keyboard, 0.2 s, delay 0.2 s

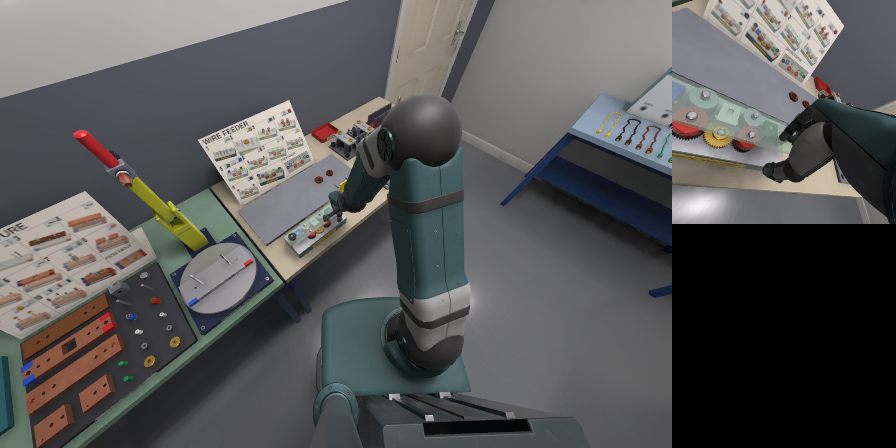R 0 704 505, 1 100 0, -33 0 94, 28, tips 15 14 124, 15 71 125, 6 44 74. Base. Head -2 57. Camera 804, 0 84 54, 100 0 0

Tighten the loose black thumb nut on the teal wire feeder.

> d13 w8 e2 z6 index 0 -2 0
